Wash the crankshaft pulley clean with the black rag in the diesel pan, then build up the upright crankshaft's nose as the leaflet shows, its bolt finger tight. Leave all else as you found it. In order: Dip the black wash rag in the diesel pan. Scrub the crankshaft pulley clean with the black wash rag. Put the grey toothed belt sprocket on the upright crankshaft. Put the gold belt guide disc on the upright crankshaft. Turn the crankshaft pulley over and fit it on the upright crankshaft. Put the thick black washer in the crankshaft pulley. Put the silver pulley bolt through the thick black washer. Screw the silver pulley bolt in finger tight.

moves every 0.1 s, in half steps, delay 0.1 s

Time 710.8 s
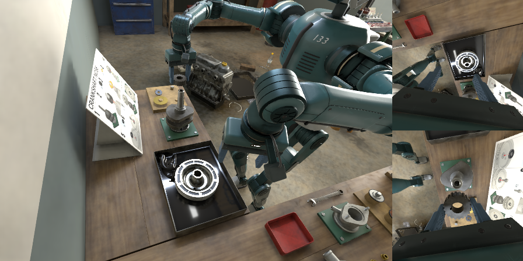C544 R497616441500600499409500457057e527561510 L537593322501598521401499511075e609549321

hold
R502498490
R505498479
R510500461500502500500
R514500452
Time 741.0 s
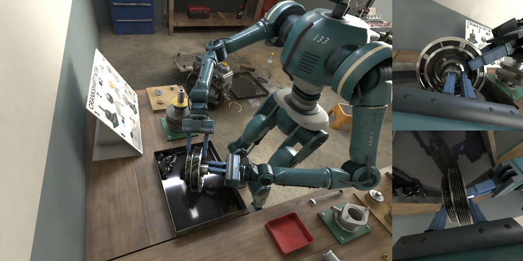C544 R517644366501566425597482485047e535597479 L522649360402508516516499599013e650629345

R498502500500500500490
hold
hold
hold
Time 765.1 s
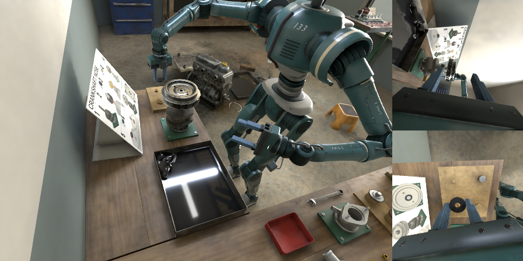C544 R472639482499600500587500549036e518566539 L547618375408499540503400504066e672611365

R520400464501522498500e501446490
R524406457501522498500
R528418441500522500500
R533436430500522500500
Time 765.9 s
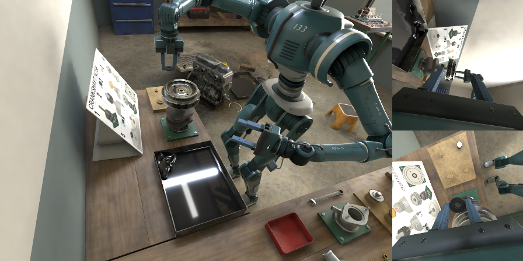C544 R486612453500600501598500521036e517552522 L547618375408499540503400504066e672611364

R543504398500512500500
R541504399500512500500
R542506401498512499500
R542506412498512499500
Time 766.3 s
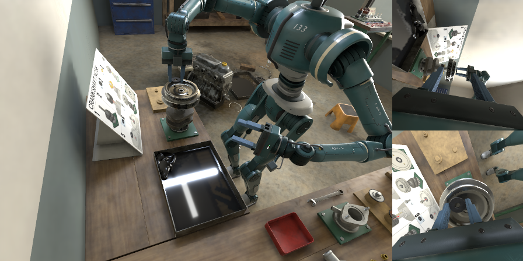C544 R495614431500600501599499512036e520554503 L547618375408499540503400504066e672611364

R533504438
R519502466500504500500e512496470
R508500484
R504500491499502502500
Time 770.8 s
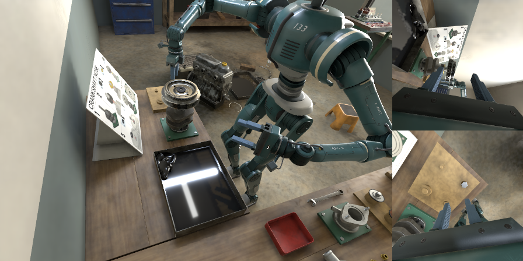C544 R489646496500600500523500597034e525568558 L547618375408499540503400504066e672611364

R497526528499486502500
R499512512500494500500
R498508506500496500500
R499504504
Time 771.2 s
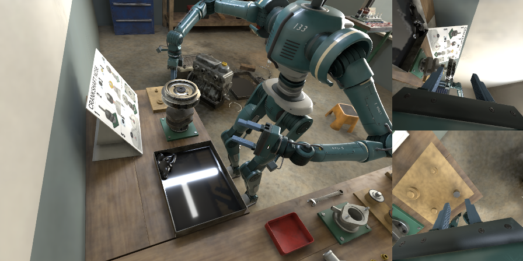C544 R488651502500600500513500599034e526570560 L547618375408499540503400504066e672611364

hold
hold
hold
R494512498500502500500
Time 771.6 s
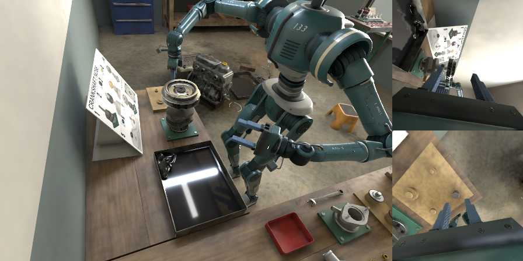C544 R488652502500600499513501599034e527570561 L547618375408499540503400504066e672611364

R490526497500504500500
R492540498500504500500
R496546499
R498542499500502500500
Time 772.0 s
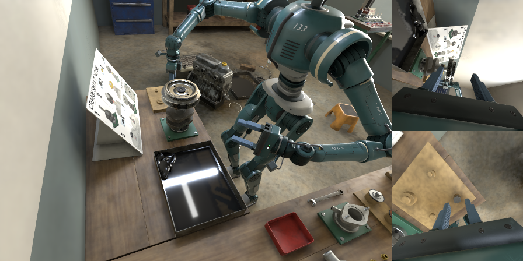C544 R486659502500600499515501599034e525573558 L547618375408499540503400504066e672611364

R498532499500502500466
R499518498
hold
hold
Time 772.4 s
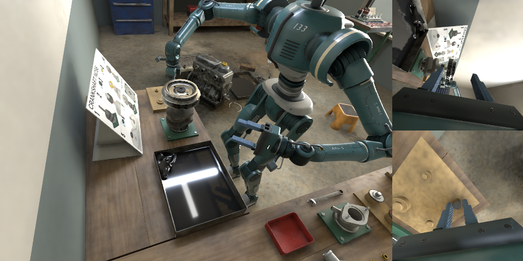C544 R486664501500600499516501599019e525576556 L547618375408499540502400504066e672611364

hold
R500500500
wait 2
R502484501e501486504
R502464501500498500500e502476509
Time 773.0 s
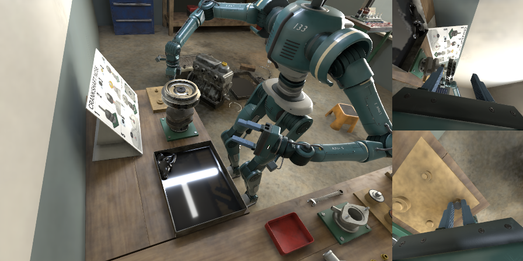C544 R486663501500600499516501599018e525575557 L547618375408499540502400504066e672611364

R501436496500494500500
R502414492500488500500
R504398485500476500500
R505396474501466498500
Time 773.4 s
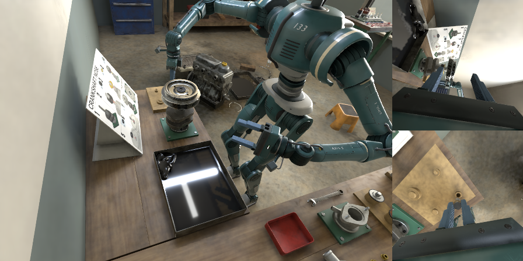C544 R487645500499600499506501600018e526568560 L547618375408499540503400504066e672611365

R506400469502462499500e496456491
R507398467500462500500
R507398467500462500500
R508398463500460500500
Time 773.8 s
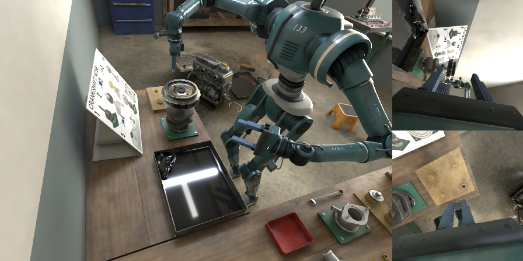C544 R488623493499600499477501597018e525559558 L547618375408499540503400504066e672611364

R512410447500458500500
R516424430500458500500e482464450
R522450415500460500500e478468434
R526472408500464500500
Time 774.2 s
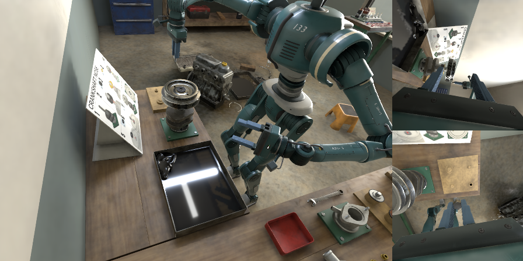C544 R492607479500600499449500586018e522552548 L547618375408499540503400504066e672611364

R528490400500468500500
R531502396500470500500
R531508396500470500500e487498416
R530508400498472499500e491500415
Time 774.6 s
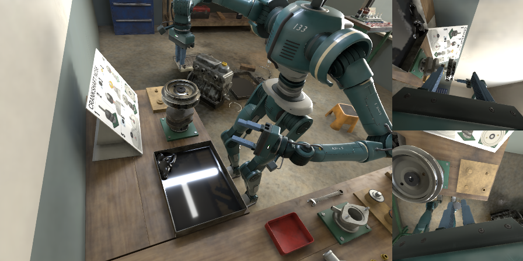C544 R498607458500600500430500571018e518551530 L547618375408499540502400504066e672611364

R529506402498472499500e496502412
R526506408500474500500e502504414
R520502431499482502500e504502437
R512500462498490501500e504500470
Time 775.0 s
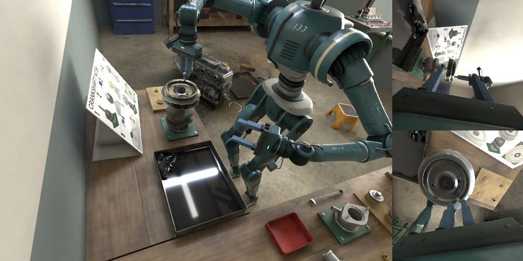C544 R504608439500600500418500558018e518552512 L547618375408499540502400504066e672611364

R506500483
R502500492500498500500
R502498494
R501498496500498500500
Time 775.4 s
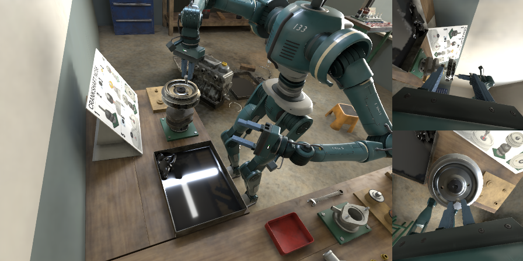C544 R505608436500600499417500556018e518551510 L547618375408499540503400504066e672611364

hold
hold
hold
R493504488
R484506475
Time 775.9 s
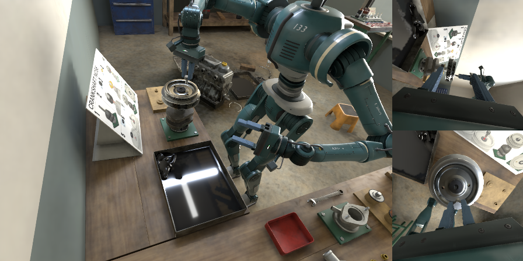C544 R505608436500600499417500555018e519552509 L547618375408499540503400504066e672611364

R480508472
R483506477
R489504485
R494502490
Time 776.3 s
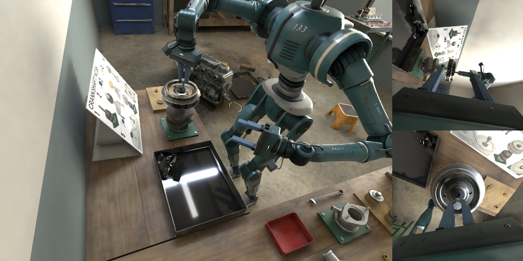C544 R501609431500600499417500555018e520553503 L547618375408499540502400504066e672611364

R497502495
R497500497
hold
hold
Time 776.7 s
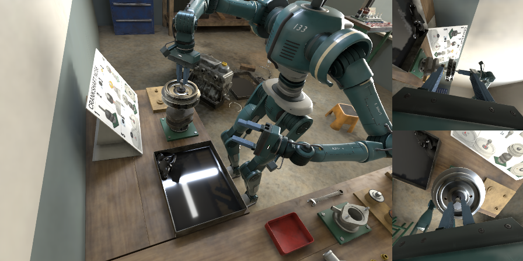C544 R500609430500600499417500555018e520554502 L547618375408499540502400504066e672611364

hold
R499500502
R498502501
R496502501
hold
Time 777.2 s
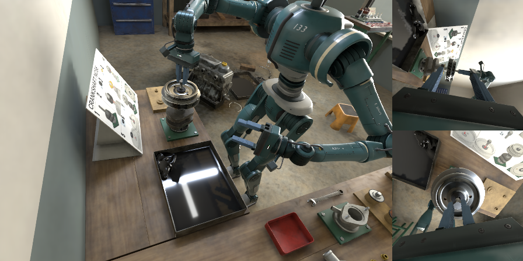C544 R500610430500600499417500555018e520554502 L547618375408499540503400504066e672611364

R498500499
R498500499
hold
hold
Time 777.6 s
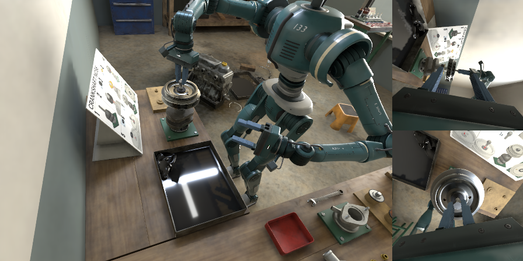C544 R499610430500600499417500555018e520554502 L547618375408499540503400504066e672611364

hold
R502504501
R504506501
R502508501
R500508500
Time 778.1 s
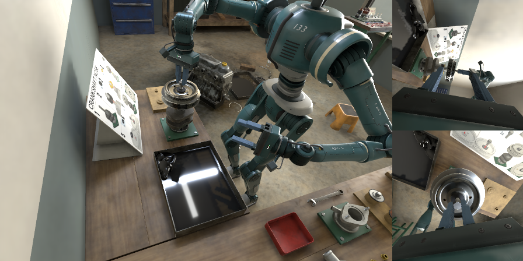C544 R500611430500600499417500555018e520555502 L547618375408499540503400504066e672611364

R500510500
R501508498
R500508500
R500508500
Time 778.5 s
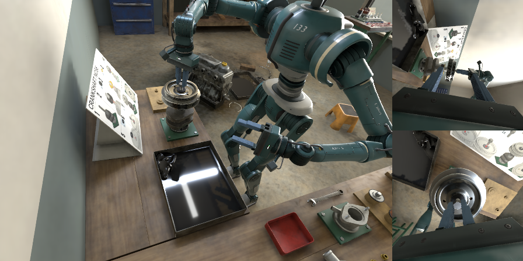C544 R500613430500600499417500555018e519556502 L547618375408499540503400504066e672611364

R500510500
R500506500
R500504500
hold
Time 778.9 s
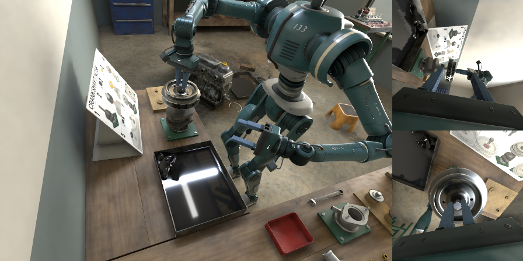C544 R500614430500600499417500555018e519556502 L547618375408499540503400504066e672611364

hold
hold
R500500500
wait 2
R500504500
R500506500
R498508499
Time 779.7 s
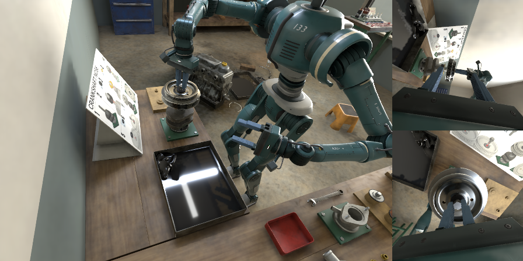C544 R500615430500600499417500555018e519557502 L547618375408499540503400504066e672611364

R498510501
hold
hold
R498510501500528500500e500496500
R498510501500558500500e500496500
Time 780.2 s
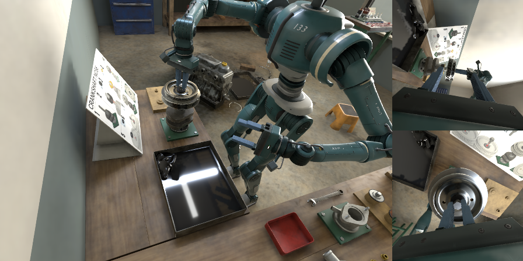C544 R500615430500600499418501557018e519556502 L547618375408499540503400504066e672611364

R498510501500586500500e500496500
R498510501501604498500e501496498
R498510499501614498500e501498498
R500510500502616501500e502496501
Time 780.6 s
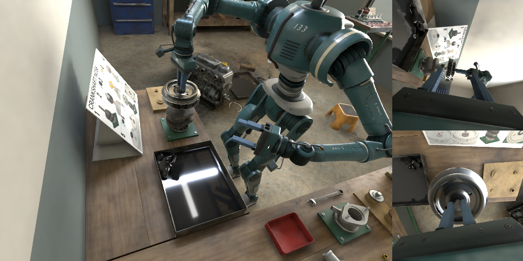C544 R500615429500600499470501595018e520555502 L547618375408499540503400504066e672611364

R498510499502618501500e502494499
R498510499501616498500e501496496
R498510499501616498500e501496496
R498510499501618498500e502494501
